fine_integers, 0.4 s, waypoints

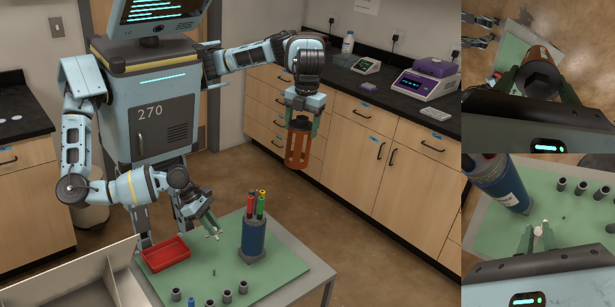R 479 -39 132, 54 30 -79, 49 -87 0, 19. L 542 228 445, 0 1 -100, 96 29 0, 75. Base. Camera 1243 -558 978, -68 51 -52, 58 81 3
47928,-3861,13239,-27342,-7147,-9389,1890,54238,22849,44490,-18670,-25218,-123,7537,0,0,0

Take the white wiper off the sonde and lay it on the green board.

47587,-4317,5886,-27483,-6814,-9441,841,54224,22842,44574,-18671,-25217,-125,6176,-4,-3,1
